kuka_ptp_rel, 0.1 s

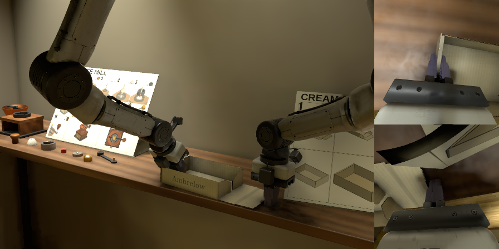R joints -37 2 -24 100 -15 -66 75, 85 -98 12, 0 0 -100, -74 -67 0, 0. L joints 1 29 -56 89 13 -25 8, 320 95 26, 43 -48 -77, -75 -67 0, 6. Torso joints 603. Base. Camera -807 313 440, 95 -20 -24, -20 -98 2

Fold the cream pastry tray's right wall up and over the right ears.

R: PTP_REL {A1 0.37, A2 -0.28, A3 -0.06, A4 -0.33, A5 -0.09, A6 -0.11, A7 -0.01}
L: PTP_REL {A1 0.03, A2 0.06, A3 -0.01, A4 0.04, A5 0.05, A6 -0.01, A7 -0.01}
L: GRIP(0.0)
